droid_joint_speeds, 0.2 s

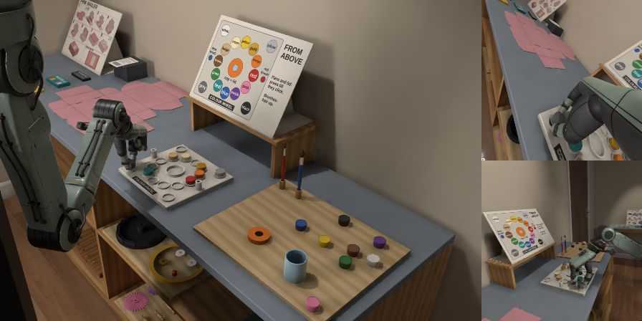R joints -81 1 121 1 -82 -1, 137 481 49, 1 4 -100, 14 99 4, 13, tips 20 33 148, 21 77 150, 8 54 75, -14 52 67. Torso joints 560. Base. Camera 554 -799 831, -5 86 -51, 100 7 2

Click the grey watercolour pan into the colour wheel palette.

[-0.01, -0.04, -0.07, 0.00, 0.11, 0.00, 1.00, 0.000, 0.000, 0.000, 0.000, 0.000, 0.000, 0.000, 0.000, 0.000, 0.000, 0.000, 0.000, 0.000, 0.000, 0.000, 0.00]
